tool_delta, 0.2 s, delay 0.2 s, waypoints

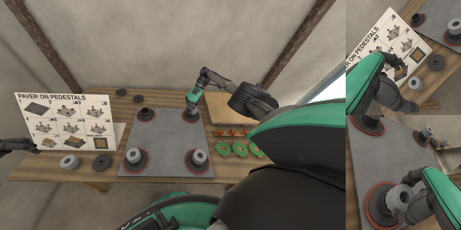R 141 514 517, 0 100 0, -67 0 -74, 50, tips 15 14 124, 24 79 125, 5 79 125, -10 40 60, -21 40 54. L -438 354 110, 0 100 0, -29 0 -96, 84, tips 15 2 124, 23 -96 126, 6 -96 125, -10 -40 66, -21 -39 59. Base. Head -28 45. Camera 586, 2 74 67, 100 -3 0

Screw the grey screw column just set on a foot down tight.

R500500502500500515486t503534491i498482497m500483495r500501497l500501498 L500500500500500500501t500500500i500500500m500500500r500500500l500500500 B500500500 E504500
